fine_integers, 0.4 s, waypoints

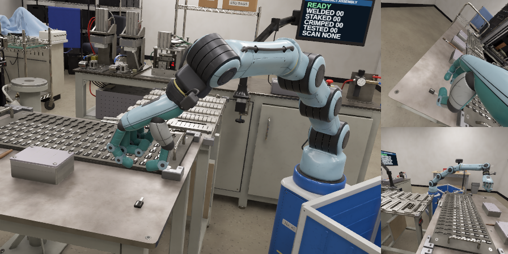R 84 896 945, 1 -1 -100, 70 71 0, 13, tips 21 34 128, 21 78 130, 7 52 89, -12 48 79, -25 46 71. Camera -504 1209 1268, 76 -56 -32, -56 -82 9
8364,89622,94525,11893,28974,-39,1330,2099,3372,12791,2072,7780,12967,728,5183,8874,-1179,4771,7889,-2505,4618,7140

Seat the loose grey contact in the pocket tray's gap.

8107,89591,86086,11906,29020,42,1333,2103,3370,12790,2038,7764,12995,723,5192,8883,-1188,4805,7925,-2472,4617,7145
